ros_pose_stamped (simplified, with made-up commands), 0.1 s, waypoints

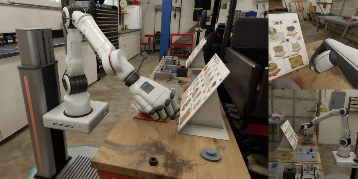R 618 -254 77, 40 40 -82, 75 -66 4, 7, tips 21 46 176, 22 85 178, 9 64 89, -14 60 80, -31 60 72. Base. Camera 647 -954 419, -23 91 -33, 97 25 1
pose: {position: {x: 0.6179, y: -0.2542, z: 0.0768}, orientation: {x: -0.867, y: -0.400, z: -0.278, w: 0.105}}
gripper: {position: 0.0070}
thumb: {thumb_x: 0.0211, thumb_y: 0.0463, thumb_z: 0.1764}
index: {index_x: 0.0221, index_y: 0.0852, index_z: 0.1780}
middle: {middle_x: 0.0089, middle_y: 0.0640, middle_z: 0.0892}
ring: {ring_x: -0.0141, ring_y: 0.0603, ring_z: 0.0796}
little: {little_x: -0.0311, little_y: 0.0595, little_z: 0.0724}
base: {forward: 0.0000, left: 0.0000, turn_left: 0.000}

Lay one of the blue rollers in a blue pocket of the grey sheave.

pose: {position: {x: 0.6102, y: -0.2452, z: 0.1226}, orientation: {x: -0.870, y: -0.433, z: -0.225, w: 0.065}}
gripper: {position: 0.0000}
thumb: {thumb_x: 0.0222, thumb_y: 0.0586, thumb_z: 0.1731}
index: {index_x: 0.0238, index_y: 0.0735, index_z: 0.1746}
middle: {middle_x: 0.0087, middle_y: 0.0641, middle_z: 0.0892}
ring: {ring_x: -0.0143, ring_y: 0.0607, ring_z: 0.0791}
little: {little_x: -0.0301, little_y: 0.0587, little_z: 0.0724}
base: {forward: 0.0001, left: 0.0001, turn_left: 0.000}
